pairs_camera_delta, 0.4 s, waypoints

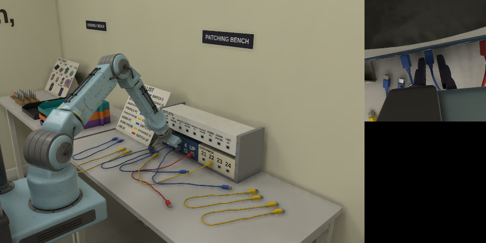R -40 122 1601, 42 66 63, 66 26 -71, 22. Base. Camera 1446, 0 -94 -33

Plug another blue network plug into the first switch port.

position x=-14 y=-18 z=-8 rotation rx=+0.0 ry=+0.9 rz=+0.4 | base forward=+0 left=+0 turn_left=+0.0
